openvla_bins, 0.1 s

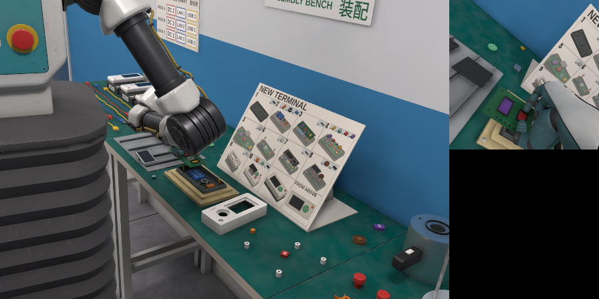R -114 20 1314, -5 91 42, 83 -20 52, 8, tips 18 30 107, 18 61 108, 6 45 63, -10 42 56, -22 42 51. Base. Camera 625, 5 -91 -41

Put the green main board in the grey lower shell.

138 133 119 128 128 128 0 128 128 128 128 128 128 128 128 128 128 128 128 128 128 128 128 128 128
